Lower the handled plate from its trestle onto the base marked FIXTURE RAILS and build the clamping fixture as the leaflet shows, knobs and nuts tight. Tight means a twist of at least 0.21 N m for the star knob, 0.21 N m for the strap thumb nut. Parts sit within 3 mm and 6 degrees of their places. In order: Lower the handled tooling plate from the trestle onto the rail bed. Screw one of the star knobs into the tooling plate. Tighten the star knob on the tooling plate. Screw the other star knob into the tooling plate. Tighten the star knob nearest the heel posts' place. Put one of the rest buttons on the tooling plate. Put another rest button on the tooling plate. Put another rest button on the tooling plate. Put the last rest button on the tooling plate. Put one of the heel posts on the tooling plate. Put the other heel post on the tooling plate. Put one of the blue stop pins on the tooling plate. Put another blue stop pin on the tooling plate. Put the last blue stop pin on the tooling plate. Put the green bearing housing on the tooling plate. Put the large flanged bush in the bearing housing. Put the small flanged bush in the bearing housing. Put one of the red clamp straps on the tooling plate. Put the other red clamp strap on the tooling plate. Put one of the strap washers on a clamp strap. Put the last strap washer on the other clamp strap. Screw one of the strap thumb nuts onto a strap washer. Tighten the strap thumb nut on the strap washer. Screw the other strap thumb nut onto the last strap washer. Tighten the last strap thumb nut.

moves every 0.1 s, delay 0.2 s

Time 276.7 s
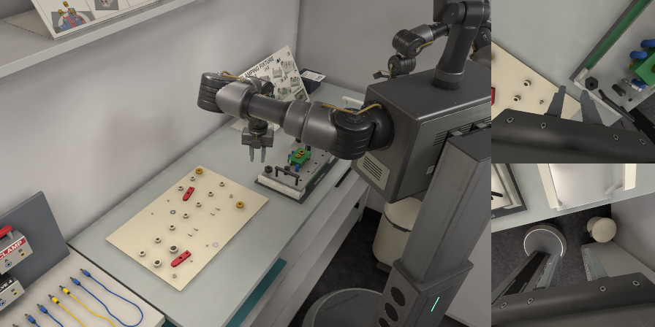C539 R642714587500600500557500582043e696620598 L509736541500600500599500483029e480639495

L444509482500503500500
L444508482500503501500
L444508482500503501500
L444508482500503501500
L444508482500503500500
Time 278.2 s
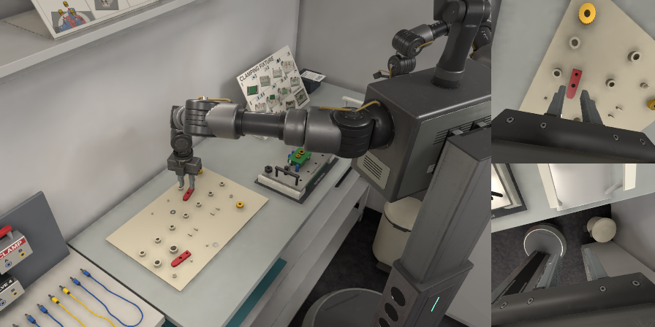C539 R642714587500600500557500582043e696620598 L447750521500600500596500471029e472646476

L500519500501504500500
L501524499
L500521500
L500514500
hold
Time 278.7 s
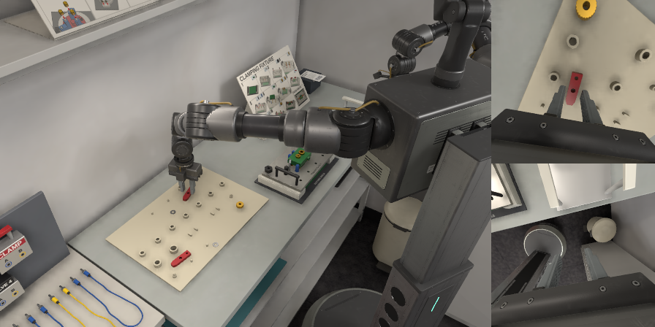C539 R642714587500600500557500582043e696620598 L447757521500600500595500468029e473650477

L500500500500500500500
L501500500500500500471
hold
L500500500
hold
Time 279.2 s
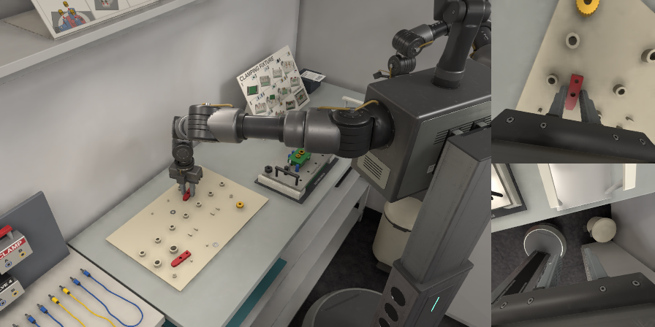C539 R642714587500600500557500582043e696620598 L447759521500600500595500468020e474652478

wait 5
L500492500
L502484500
L509476504500501500500
L518475508
L532477514500502500500
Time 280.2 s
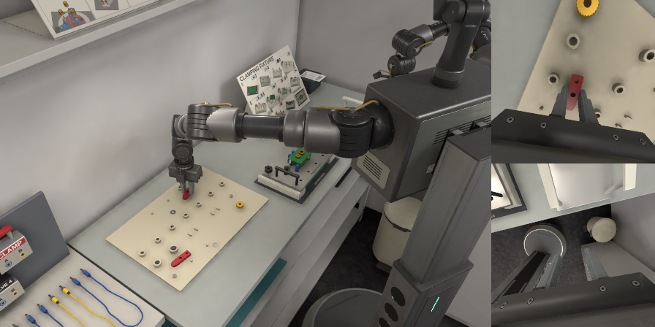C539 R642715587500600500557500582043e696620598 L447756521500600500595500468020e473651477

L543483519500503500500
L551487523499504500500
L552489524499504499500
L553490524500504499500
L554491524500504499500e508494524
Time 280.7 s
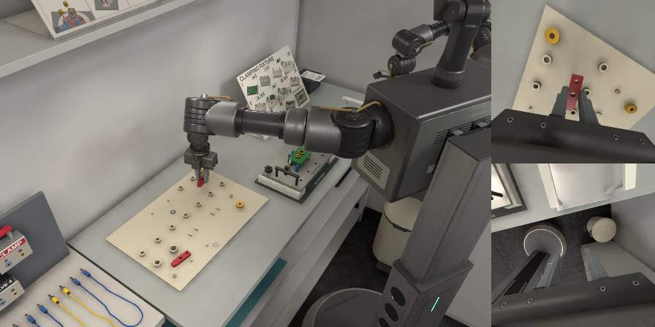C539 R642714587500600500557500582043e696620598 L463747528499600500593501464020e473644477

L553490523500504500500e510493527
L553490523500504500500e512493530
L553490523500504500500e513496532
L553490523500504500500
L553490523500504500500
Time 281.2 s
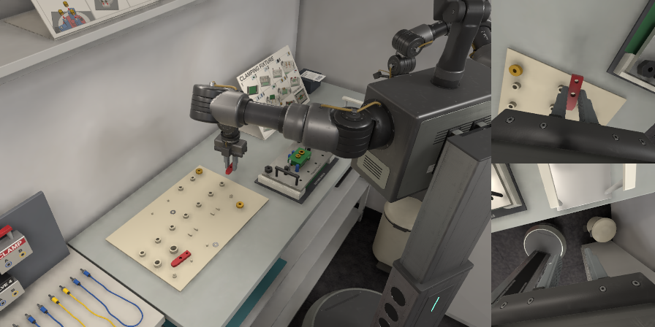C539 R642714587500600500557500582043e695620598 L490742540500600500591501458020e477641489

L553490523500503499500
L553490523500504499500
L553490524500504500500
L553491523500504500500
L553490524500503500500e533495537
